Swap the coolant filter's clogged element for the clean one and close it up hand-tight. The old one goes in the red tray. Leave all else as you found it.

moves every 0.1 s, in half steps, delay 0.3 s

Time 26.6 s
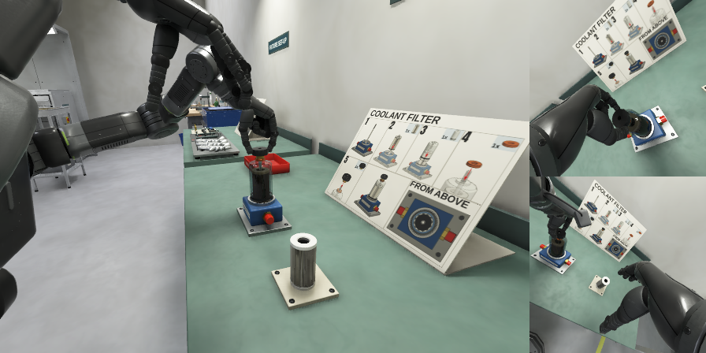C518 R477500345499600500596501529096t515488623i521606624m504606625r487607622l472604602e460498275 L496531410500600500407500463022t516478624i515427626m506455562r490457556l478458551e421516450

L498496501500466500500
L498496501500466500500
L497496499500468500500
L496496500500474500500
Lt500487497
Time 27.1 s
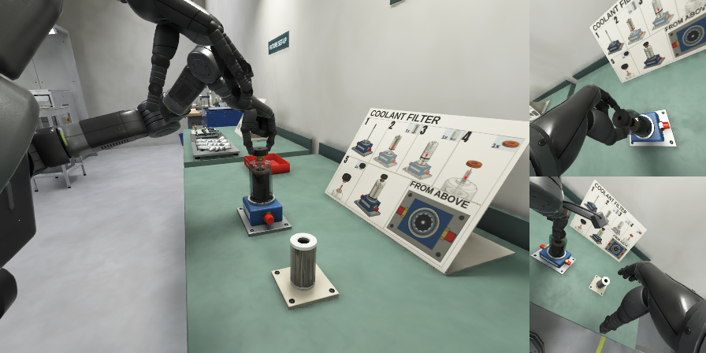C518 R477500345499600500596501529096t515488623i521606624m504606625r487607622l472604602e460498275 L496531410500600500422500438022t517478625i515427626m506455562r490457556l478458551e424514444

hold
hold
L498496501500492500500
L498496501500476500500
L498498501500462500500
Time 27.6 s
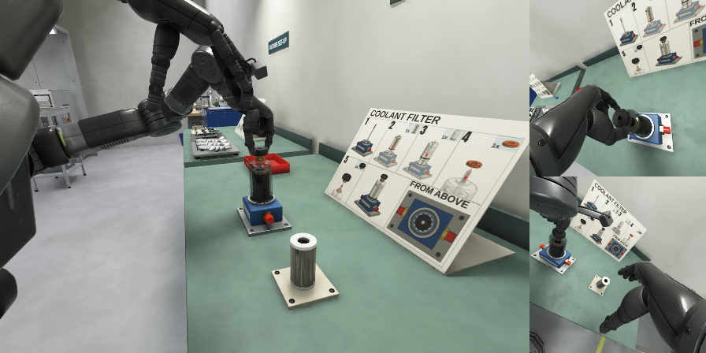C518 R478500345499600500596501529096t515488623i521606624m504606625r487607622l472604602e460498275 L496531410500600500434500425022t516478624i515427626m506455562r490457556l478458551e426513440

L496498502502458499500
L496496502502458499500t502488498
L496496502500458500500
L496496502500456500500
L496496502500456500500
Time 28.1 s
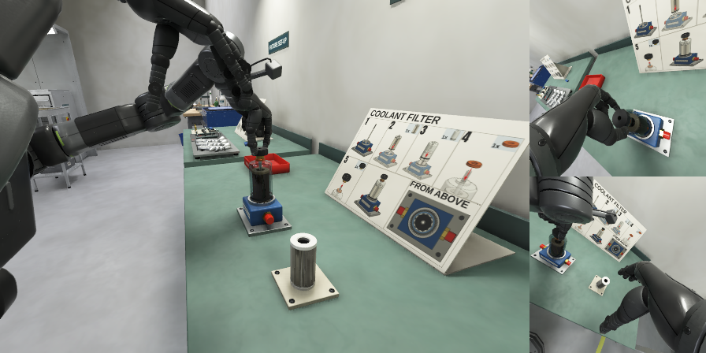C518 R477500345499600500596501529096t515488623i521606624m504606625r487607622l472604602e459498275 L496531410500600500454500411022t516478624i515427626m506455562r490457556l478458551e427509436

L498496501500456500500
L498496501500460500500
L496496502500476500500
hold
hold
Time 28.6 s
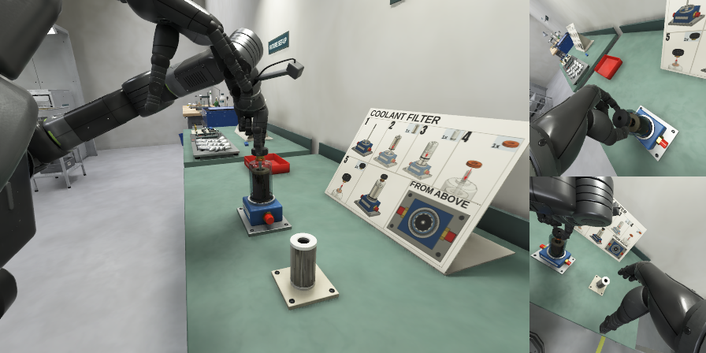C518 R477500345499600500596501529096t515488623i521606624m504606625r487607622l472604602e460498275 L496531410500600500490500400022t516478625i515428626m506455562r490457556l478458551e427497426

L496498502i501511498
Lt500494499i500505499
Lt499500500i500499500
Lt500501500
Lt500502500i500498500
Lt500502500i500498500
Lt500503500i500497500
Lt499504500i500496500m500501505r500501502l500500502
Li500497500m500502507r500502506l501502505
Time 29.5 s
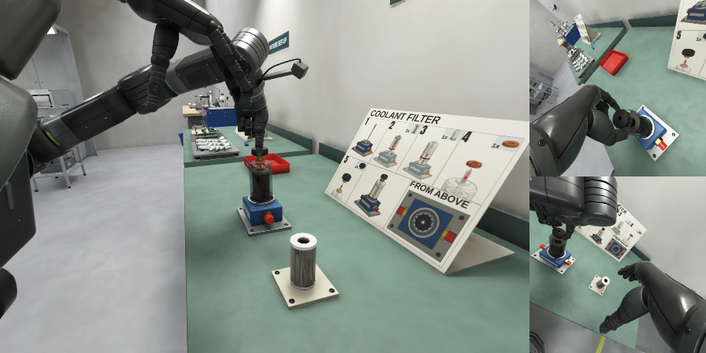C518 R477500345499600500596501529096t515488623i521606624m504606625r487607622l472604602e460498275 L496531410500600500497500400025t516481625i515425626m506455562r490457556l478458551e427495422

Li500499500m500501509r500502504l501503505
Lm500500506r500502507l501502505
Lm500499505l500500503
Lm500500503r500501505l500500502
Lr500500502l500500502
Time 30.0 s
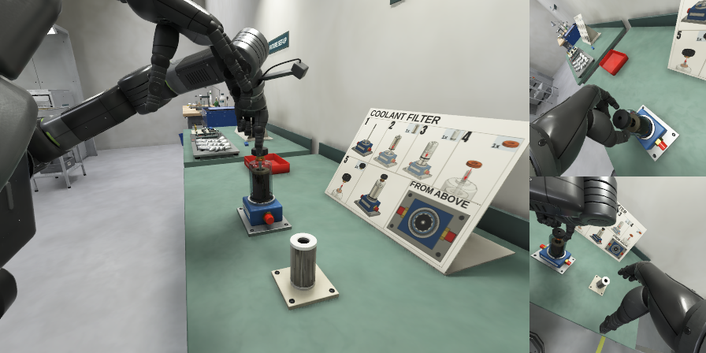C518 R477500345499600500596501529096t515488623i521606624m504606625r487607622l472604602e460498275 L496531410500600500497500400030t515485625i515422626m506457570r490459561l479460556e427495422

hold
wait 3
L496498502
L497498504e498494496
hold
hold
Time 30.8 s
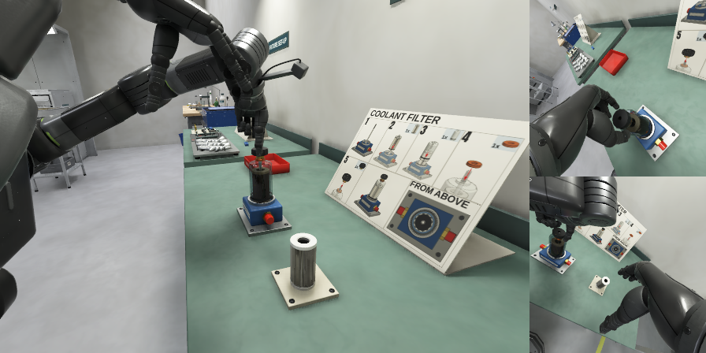C518 R477500345499600500596501529096t515488623i521606624m504606625r487607622l472604602e460498275 L496531410500600500497500400030t515485625i515422626m506457574r490460566l478461559e427495422

hold
hold
L496498500500512500500
L496498500500532500500
L496498502499548498500
L496498502497554499500
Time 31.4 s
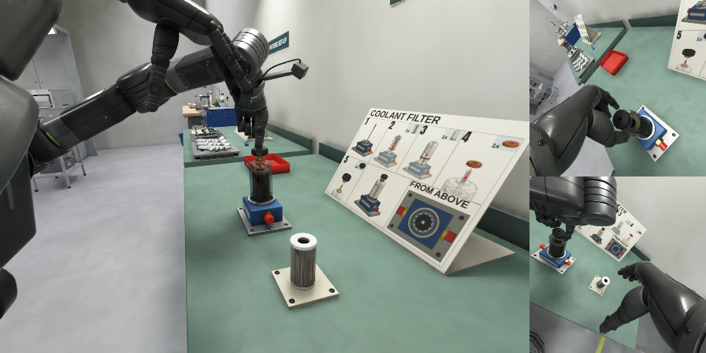C518 R477500345499600500596501529096t515488623i521606624m504606625r487607622l472604602e460498275 L496531410500600500497500400030t515485625i515422626m506457574r490460566l478461559e427494422

L496498502498560501500
R498498501 L498498501500564500500
L498498501500566500500
L496498502500566500500
L496498502500566500500
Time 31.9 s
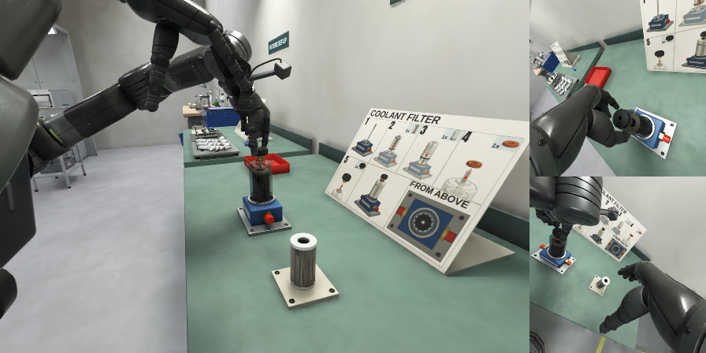C518 R477500345499600500596501529096t515488623i521606624m504606625r487607622l472604602e460498275 L496531410499600500460500408030t515485625i515422626m506457574r490460566l478461559e422493433

L496498502497566499500
L498498501497568499500
L498498501498568501500
L498496501500566500500
L497498499500566500500
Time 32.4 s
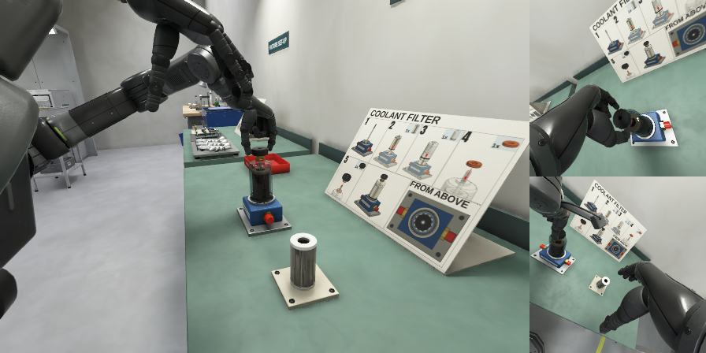C518 R477500345499600500596501529096t515488623i521606624m504606625r487607622l472604602e460498275 L496531410499600501416500445030t515485625i515422626m506457574r490460566l478461559e415496447

L497498499499568498500
L498498501500568500500
L498498501500566500500
L498498501500566500500
L497498499500564500500
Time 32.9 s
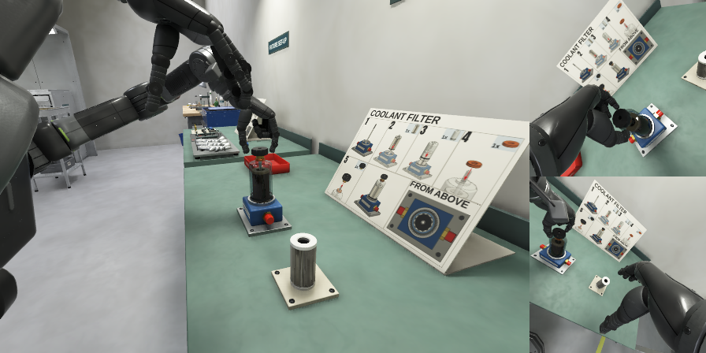C518 R477500345499600500596501529096t515488623i521606624m504606625r487607622l472604602e460498275 L496531410499600500400499501030t515485625i515422626m506457574r490460566l478461559e411504456

L497498499499544498500
hold
L497498499500504500500
hold
hold
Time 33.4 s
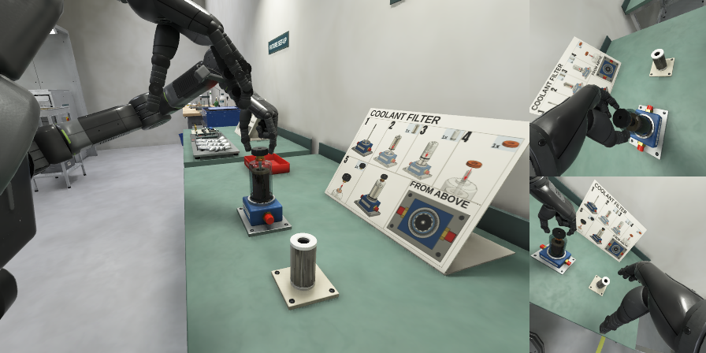C518 R478500345499600500596501529096t515488623i521606624m504606625r487607622l472604602e460498275 L497531410500600501414499551030t515485625i515422626m506457574r490460566l478461559e413511458

L499498498
hold
hold
hold
Lt500494500i500506500
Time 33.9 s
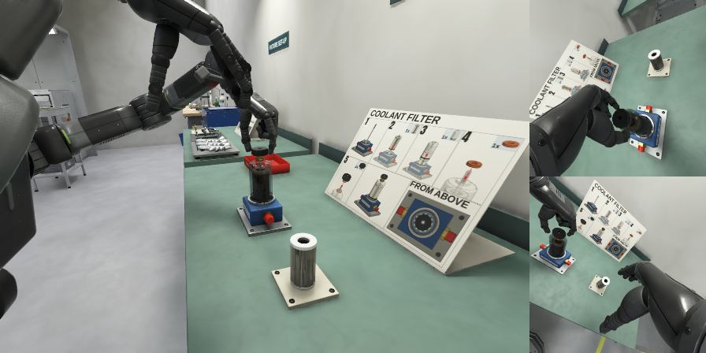C518 R477500345499600500596501529096t515488623i521606624m504606625r487607622l472604602e460498275 L497531410500600501415499552030t515485625i515422626m506457574r490460566l478461559e413511458

hold
Li500506500
Lt500495500i500502500
Lt500498499i500504499
Lt500494499i501508499m500500499r500500499l501500499
Lt500490498i501512498m500500497r500500497l501500497
Lt501488498i502514497
Lm500500497r500500497
Lm500500497r500500497l500500498
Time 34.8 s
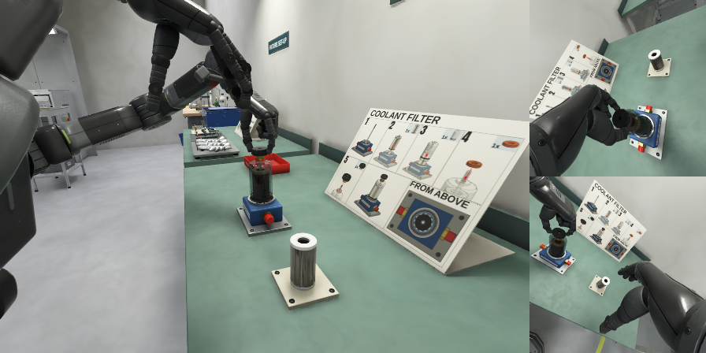C518 R477500345499600500596501529096t515488623i521606624m504606625r487607622l472604602e460498275 L497531410500600501415499552023t515479624i515427626m506457574r490460566l479461559e413511457

Li501513497m500500497l500500498
Lm500500497r500500497l500499498
hold
Lm500500497r500499497l500499498
hold
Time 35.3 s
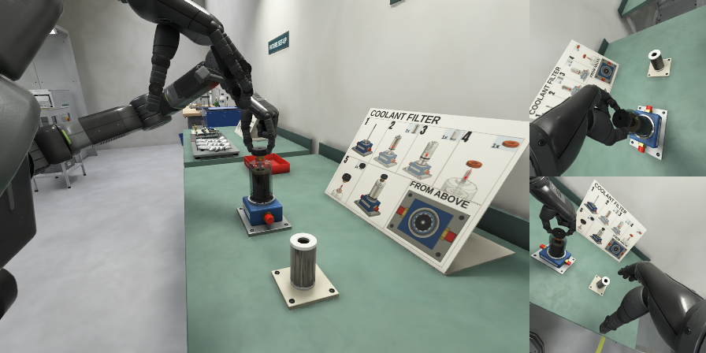C518 R478500345499600500596501529096t515488623i521606624m504606625r487607622l472604602e460498275 L497531409500600501415499552021t515479625i515428625m506457568r490460560l479460555e413511457

Lm500500497l500499498
Lm500499498r499499498l500499498
L496496500500496500500
L496496500500472500500
L498496501500442500500m500499499r500498499
L498496501500424500500
L497496499499420498500
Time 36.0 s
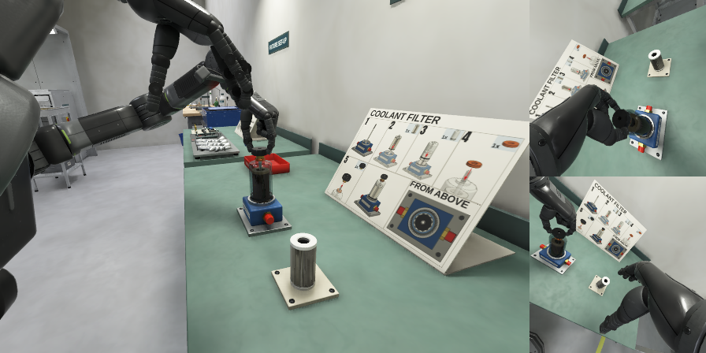C518 R478500345499600500596501529096t515488623i521606624m504606625r487607622l472604602e460498275 L497531409499600501414499552022t515479625i515428625m506456564r490459557l478458551e413511457

L497496499499420498500
L498496501500418500500
L500496500502418499500
L500496500502420499500
L497496499502420499500
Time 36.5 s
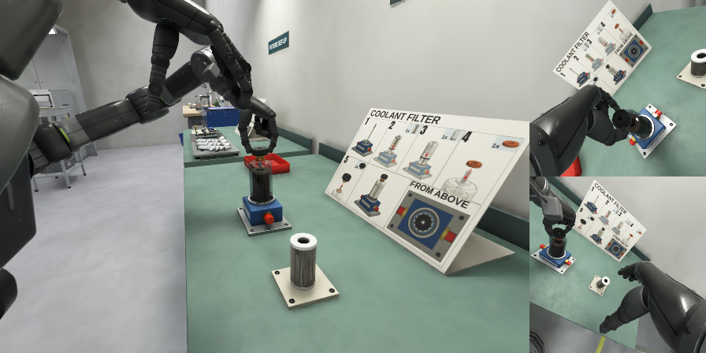C518 R477500345499600500596501529096t515488623i521606624m504606625r487607622l472604602e460498275 L497531410500600500400500495022t515479625i515428625m506455563r490457556l478458551e412505456

L498496501500418500500
L498496501500420500500
L498496501500420500500
L497496499502432499500
L497498499502444499500
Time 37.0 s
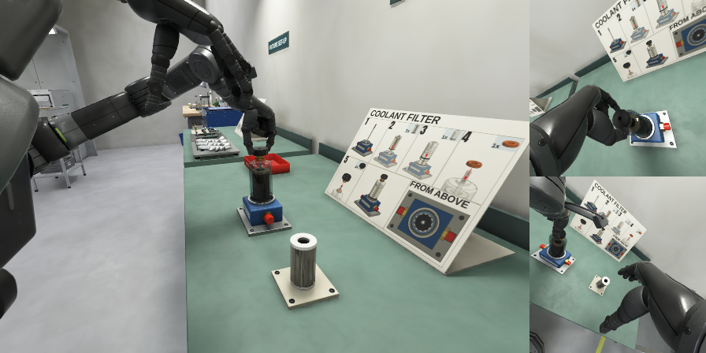C518 R478500345499600500596501529096t515488623i521606624m504606625r487607622l472604602e460498275 L496531410500600500427500432023t515479625i515429625m506455563r490457556l478458551e419499444

L497498499500454500500t502487498
L498498501500456500500
L496498502500456500500
L496496500500466500500
L498496501500482500500
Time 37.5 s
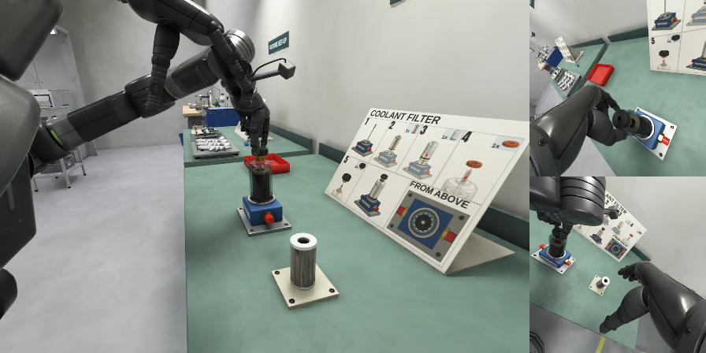C518 R478500345499600500596501529096t515488623i521606624m504606625r487607622l472604602e460498275 L496531410500600500474500403023t514479625i515429625m506455563r490457556l478458551e426499430

hold
Lt503487498
hold
hold
hold
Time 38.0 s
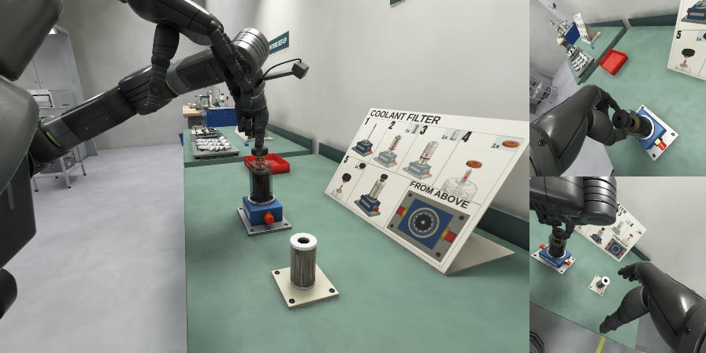C518 R478500345499600500596501529096t515488623i521606624m504606625r487607622l472604602e460498275 L496531410500600500497500400022t514479625i515428625m506455563r490457556l478458551e427496422

hold
L496496502e497490495
Lt504487497e497490495
L498494501
hold
L496498502
hold
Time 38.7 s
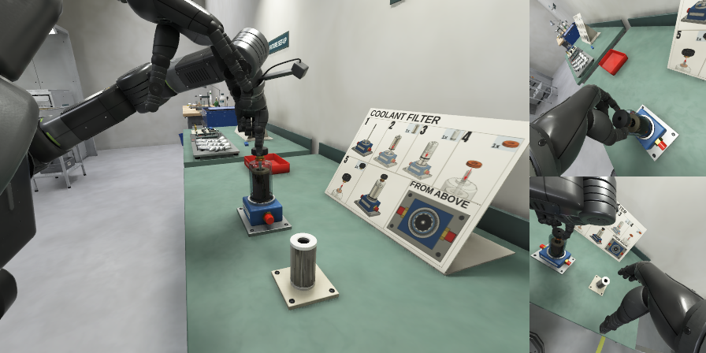C518 R478500345499600500596501529096t515488623i521606624m504606625r487607622l472604602e460498275 L496531410500600500497500400022t515479625i515428625m506455563r490457556l478458551e427494422

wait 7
Lt501487498
L499496503
hold
hold
hold
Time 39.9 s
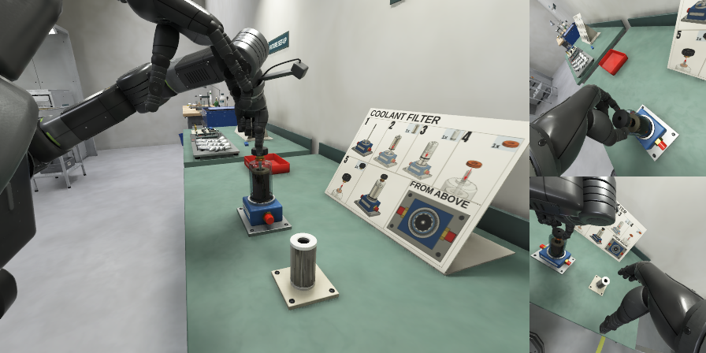C518 R478500345499600500596501529096t515488623i521606624m504606625r487607622l472604602e460498275 L496531410500600500497500400023t515479624i515429625m506455563r490457556l478458551e426494422

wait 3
L496498502t501492499i501507499
Lt500499500i500501500
Lt500501500i500499500
Lt500501500i500499500
Lt500502500i500498500
Lt500502500i500497500
Lt500504500i500495500m500501503r500502502l500501502
Lm500500506r500501504l501502503
Lt500502500m500500506r500503505l501502506
Lm500500506r500501506l500501503
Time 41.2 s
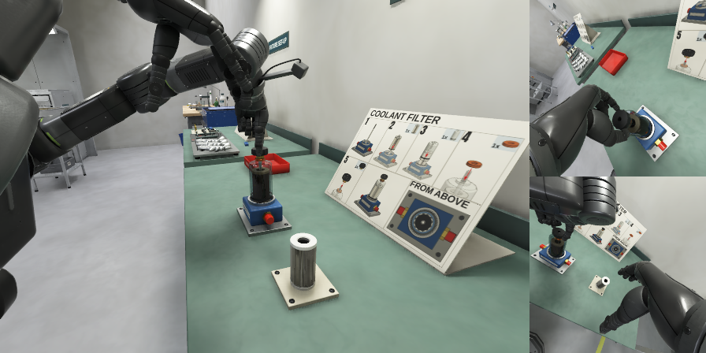C518 R478500345499600500596501529096t515488623i521606624m504606625r487607622l472604602e460498275 L496531411500600500497500400028t514483625i515425625m506455563r490457556l478458551e426494422

Lt500499500m500501505
Lt501499500m500501504r500500504l500500502
Lm500501503r500500502
Lr500500502
Lm500500501l500500502
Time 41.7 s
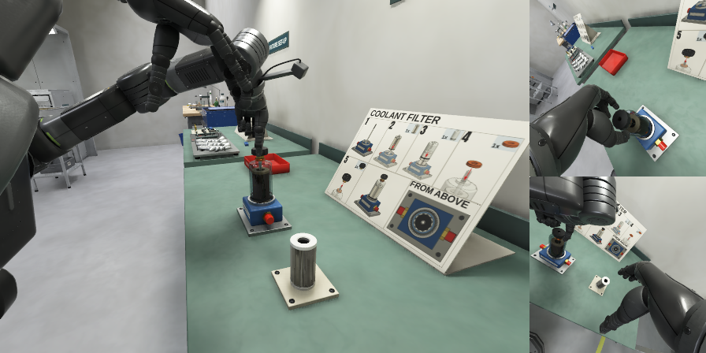C518 R478500345499600500596501529096t515488623i521606624m504606625r487607622l472604602e460498275 L496531411500600500497500400031t514485625i515422625m506456572r490460563l478460556e426494422

Lr500500501
L498498501500502500500
L498498501500518500500l501500501
L498498501500536500500
L496496502500550500500
L496498500498556501500
L496498500498560501500
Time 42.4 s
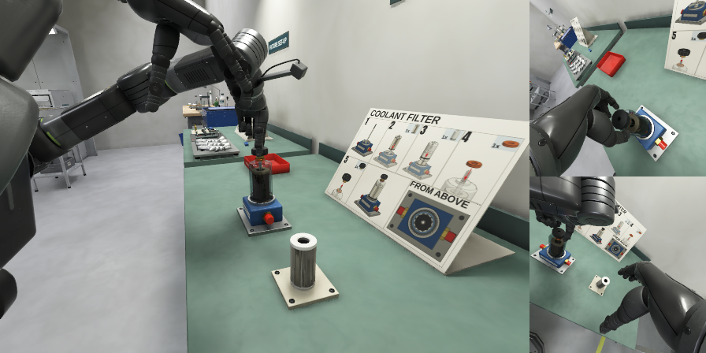C518 R478500345499600500596501529096t515488623i521606624m504606625r487607622l472604602e460498275 L496531410499600500489500401030t515485625i515422625m506457574r490460566l479461560e426494423

L496498502499564498500
L496498502499566498500
L496498502500566500500
L497498499498566501500
L498496501498560501500
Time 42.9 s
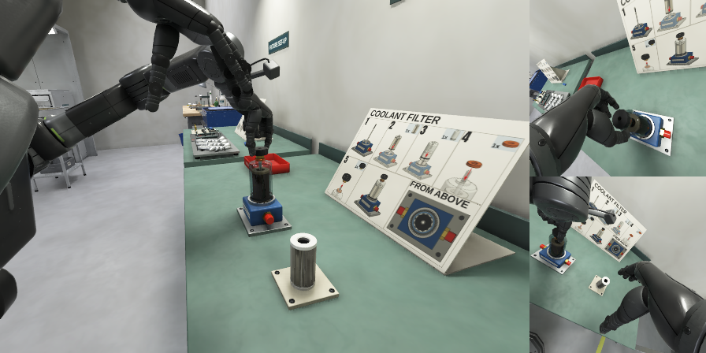C518 R478500345499600500596501529096t515488623i521606624m504606625r487607622l472604602e460498275 L496531410499600500442500418030t515485625i515422625m506457574r490460566l479461560e420494436

L498498501499538498500
L496498502499516498500
L497498499
hold
hold
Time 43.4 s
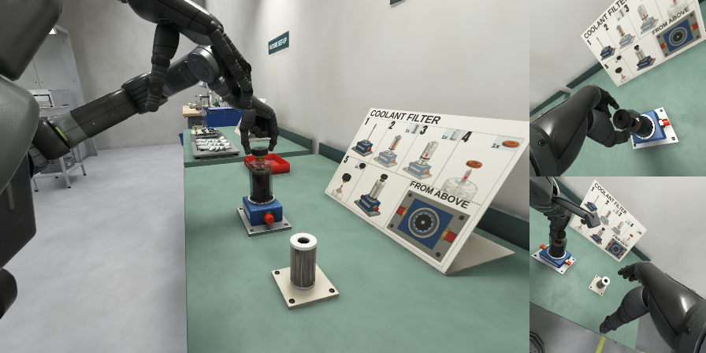C518 R477500345499600500596501529096t515488623i521606624m504606625r487607622l472604602e460498275 L497531410499600500412499453030t515485625i515422625m506457574r490460566l479461560e415497448

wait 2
Lt500496500i500504500
Lt500494500i500505500
Li500505500
Lt500495500i500506500
Lt500500499i500506500
Lt500498499i500502499
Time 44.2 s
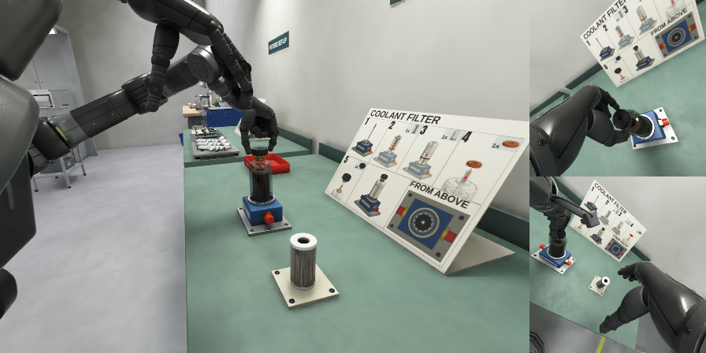C518 R477500345499600500596501529096t515488623i521606624m504606625r487607622l472604602e460498275 L497531410499600500412499453026t515482625i515425625m506457574r490460566l479461560e415498449

Lt500493499i501506499m500500499r500500499l500500499
L497498499t501488498i502510498m500500497r500500497l500500497
Lt501487498i502511498
Lt501487498i501512498m500500497r500500497
Lm500500497r500500497l501499498
Lm500500497l501499498
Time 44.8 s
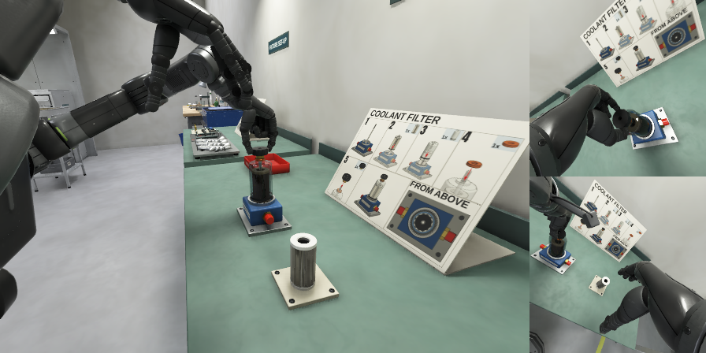C518 R477500345499600500596501529096t515488623i521606624m504606625r487607622l472604602e460498275 L496531410499600500412499453022t515479624i515428625m506457572r490460564l479461558e415498449

Lm500500497r500500497l501499498
Lm500500497r500500497l500500498
hold
Lm500500497r500499497l500500498
hold
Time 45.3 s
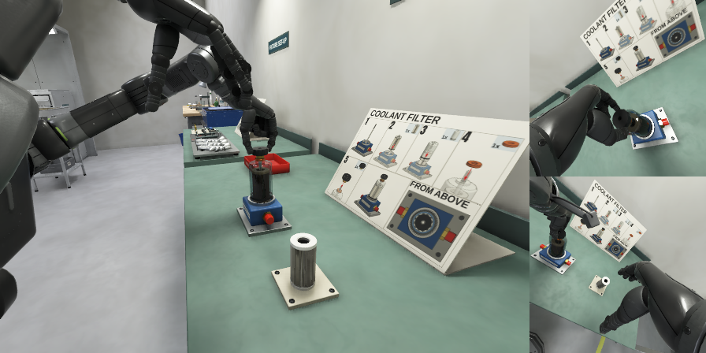C518 R477500345499600500596501529096t515488623i521606624m504606625r487607622l472604602e460498275 L497531410499600500412499453022t515479625i515428626m506456568r490460560l479459555e415498449

hold
L497498499500494500500m500499498r499499499l500499498
L497498499500472500500
L497498499500448500500
L497498499500434500500m500499499r500498499
L497498499500432500500
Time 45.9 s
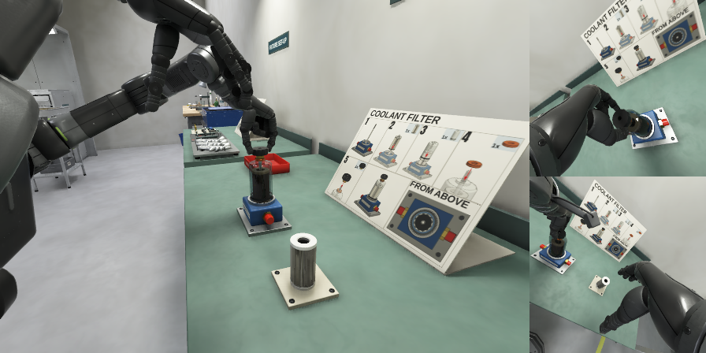C518 R477500345499600500596501529096t515488623i521606624m504606625r487607622l472604602e460498275 L496531410499600500413499450022t515479624i515428626m506456564r490459557l478459552e415498449

L498498501503434501500
L498498501503434501500
L497498499500436500500
L497498499500440500500
L497498499500446500500
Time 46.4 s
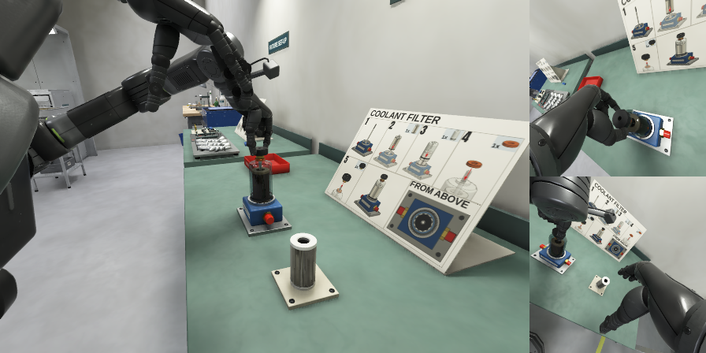C518 R478500345499600500596501529096t515488623i521606624m504606625r487607622l472604602e460498275 L496531410499600500452499412023t514479625i515428626m506455562r490457556l478458551e421496437

L497498499500456500500
hold
hold
L498498501500500500500
hold
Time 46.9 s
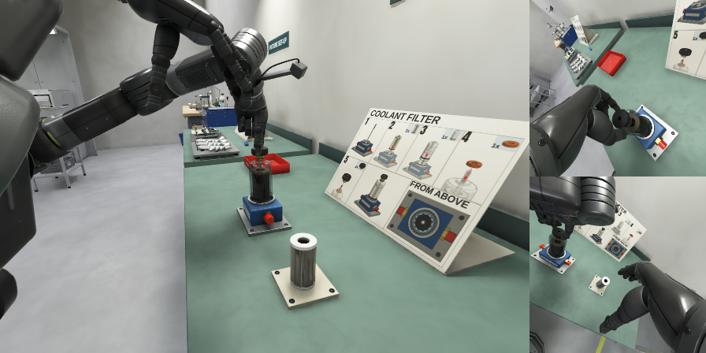C518 R478500345499600500596501529096t515488623i521606624m504606625r487607622l472604602e460498275 L496531410500600499496499400022t514479625i515428626m506455562r490457556l478458551e427496423

hold
Lt504488497
hold
hold
L496496502e496488496
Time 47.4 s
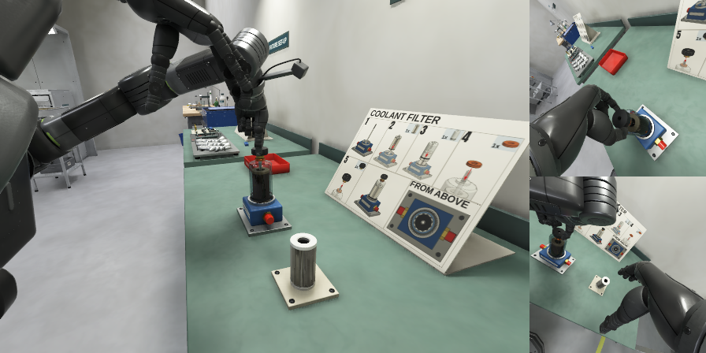C518 R477500345499600500596501529096t515488623i521606624m504606625r487607622l472604602e460498275 L496531410500600499497499400022t514479625i515428626m506455562r490457556l478458551e427496422

L498494501
hold
L496498502
hold
hold
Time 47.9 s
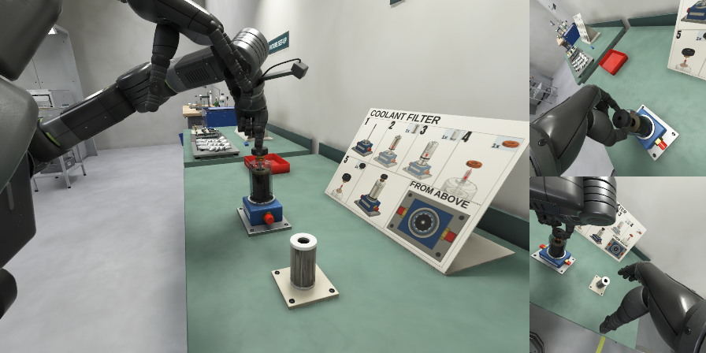C518 R478500345499600500596501529096t515488623i521606624m504606625r487607622l472604602e460498275 L496531410499600500497500400023t515479624i515428626m506455562r490457556l478458551e426494422

hold
L498498501
hold
hold
hold
hold
Lt501488498
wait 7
Lt501494499i501506499
Lt500501500i500501500
Li500499500
Lt500502500i500498500
Lt500502500i500498500
Lt500503500i500497500
Lt500504500i500495500m500501504r500502504l500501503
Lt500502500i500496500m500502507r500501504
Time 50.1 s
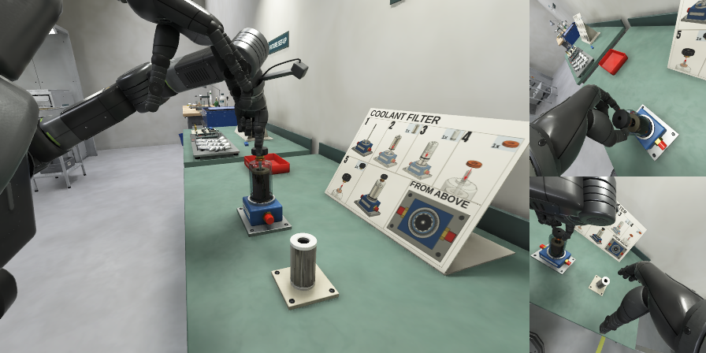C518 R478500345499600500596501529096t515488623i521606624m504606625r487607622l472604602e460498275 L496531410500600499497499400026t515481624i515426626m506455562r490457556l478458551e426494422

Lm500501508r500502507l501502506
Lm500501507l500501504
Lm500500505r500500504l500500502
Li500501500r500500502l500500502
Lr500500502
Lm500500501
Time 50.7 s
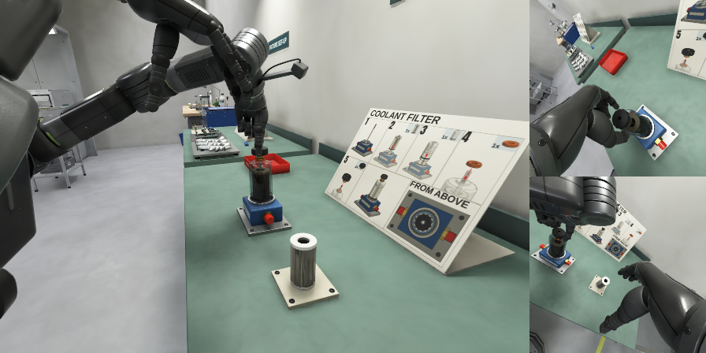C518 R478500345499600500596501529096t515488623i521606624m504606625r487607622l472604602e460498275 L496531410500600499497499400030t514484624i515421626m506456571r490459562l479461556e426494422

Lr500500502l501500502
Lr500501501
hold
hold
L496496502e497492495
Le494484492
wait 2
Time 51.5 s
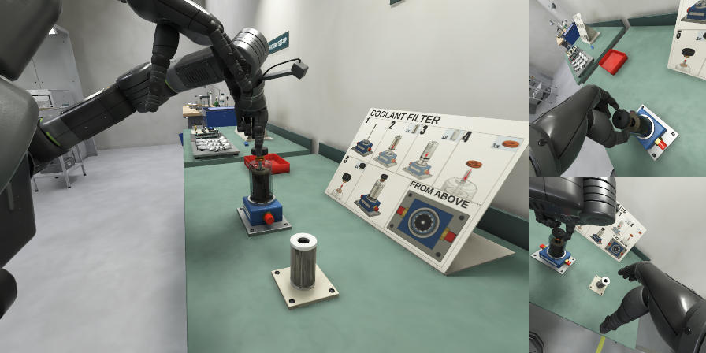C518 R478500345499600500596501529096t515488623i521606624m504606625r487607622l472604602e460498275 L496531410500600499497499400030t515484624i515422626m506457574r490460566l479461559e426494422

hold
hold
L496498502500512500500
L496498500500532500500
L496496502500548500500
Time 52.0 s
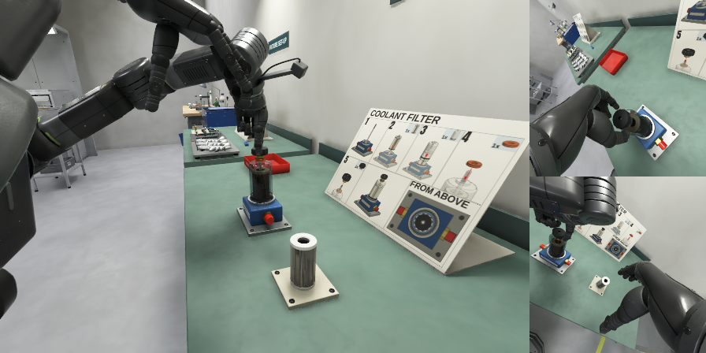C518 R478500345499600500596501529096t515488623i521606624m504606625r487607622l472604602e460498275 L496531410500600499497499400030t515484624i515422626m506457574r490460566l479461559e425492421

L499498503500556500500
L499498503500560500500
L498498501499564498500
L498498501497566499500
L498498501498566501500
